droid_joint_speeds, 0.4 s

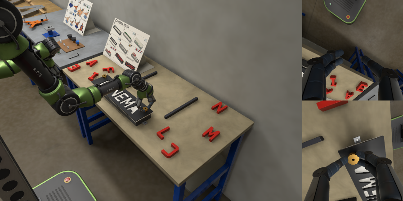R joints -2 12 75 -14 -49 -158, 605 -218 83, 0 0 -100, -97 25 0, 19, tips 0 -19 144, 12 17 145, -12 18 146. L joints 5 -19 117 -40 -110 -78, 308 310 140, 1 1 -100, -46 89 0, 43, tips 0 30 145, 12 -30 146, -12 -30 147. Torso joints 826. Base. Camera -7 -993 961, 49 59 -64, 76 -65 0

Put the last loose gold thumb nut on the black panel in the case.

[-0.01, 0.00, -0.03, -0.05, 0.03, 0.05, 0.97, 0.000, 0.008, -0.008, 0.000, -0.007, -0.005, 0.000, -0.007, -0.005, 0.00, 0.00, 0.00, 0.00, 0.00, 0.00, 0.65, 0.000, 0.000, 0.000, 0.000, 0.000, 0.000, 0.000, 0.000, 0.000, 0.000, 0.000, 0.000, 0.000]
